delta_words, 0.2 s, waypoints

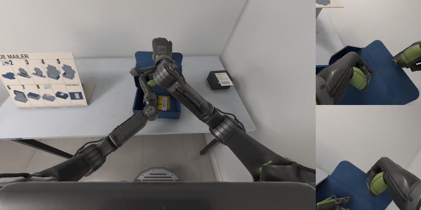R -5 317 511, -5 67 74, -5 -75 66, 0, tips 21 44 80, 17 49 125, 6 43 74, -10 40 66, -22 39 60. L -17 406 496, 52 -19 83, 85 8 -52, 0, tips 21 -44 81, 18 -47 124, 6 -43 75, -10 -40 66, -23 -38 60. Base. Head 0 55. Camera 1419, 0 82 57, 100 0 0

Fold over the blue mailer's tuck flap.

R left 1 down 9 near 28 tipnear 2t500500500i500497499m500499501r500500500l500500500 L right 0t500500500i500499500m500500501r500500500l500500501 B500500500
